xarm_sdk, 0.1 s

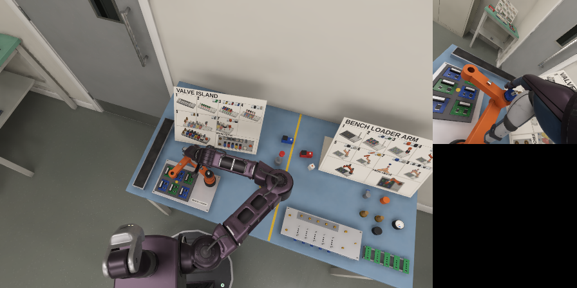R 453 -104 991, 0 0 -100, 72 69 0, 81, tips 13 -11 103, 20 89 104, 9 93 104, -8 33 56, -18 32 50. Base. Camera 35 -217 2076, 41 1 -91, -6 -100 -3
arm.set_servo_cartesian([452.5, -104.1, 991.4, 180.0, -0.1, 134.0])
arm.set_gripper_position(850)
arm.move_thumb(12.8, -11.0, 102.9)
arm.move_index(19.8, 89.1, 104.3)
arm.move_middle(8.9, 93.1, 104.4)
arm.move_ring(-8.5, 33.4, 55.6)
arm.move_little(-18.0, 32.3, 50.2)
base.move(0.0, 0.0, 0.0)

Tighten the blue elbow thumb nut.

arm.set_servo_cartesian([467.7, -114.9, 991.0, 180.0, 0.0, 133.6])
arm.move_thumb(12.7, -10.9, 102.7)
arm.move_index(19.8, 89.3, 104.4)
arm.move_middle(5.1, 88.7, 105.4)
arm.move_little(-17.8, 32.3, 50.3)
base.move(-0.1, 0.0, 0.0)
